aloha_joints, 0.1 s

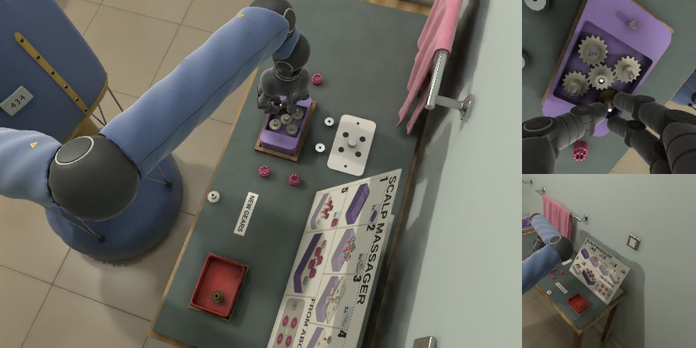R joints 113 -4 -104 89 -69 31 -29, 641 291 79, -15 8 -99, -81 -58 7, 3, tips 0 -14 176, 15 15 178, -15 9 177. Torso joints 481. Camera 942 -239 1114, -23 30 -93, 87 48 -5
[1.970, -0.072, -1.809, 1.556, -1.201, 0.541, -0.506, 0.02, 0.000, -0.014, 0.176, 0.015, 0.015, 0.178, -0.015, 0.009, 0.177, 0.481]

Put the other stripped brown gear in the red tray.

[1.974, -0.072, -1.807, 1.556, -1.204, 0.544, -0.506, 0.00, 0.000, -0.010, 0.175, 0.015, 0.011, 0.177, -0.015, 0.008, 0.177, 0.481]
